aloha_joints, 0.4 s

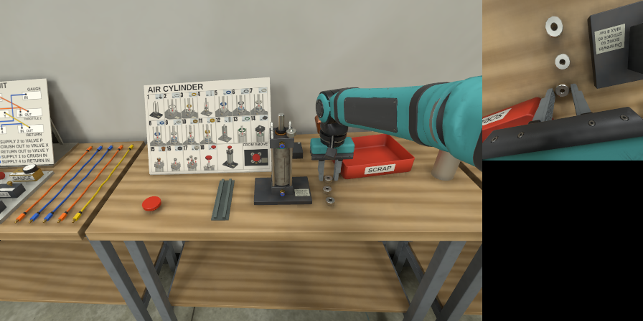R joints 1 -5 114 0 70 14, 592 -10 21, 0 0 -100, 25 97 0, 32. Base. Camera -18 317 539, 83 -10 -56, -17 -98 -9
[0.019, -0.082, 1.992, 0.000, 1.230, 0.238, 0.29, 0.000, 0.000, 0.000]

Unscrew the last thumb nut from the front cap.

[0.017, -0.095, 1.947, -0.001, 1.288, 0.238, 0.29, 0.000, 0.000, 0.000]
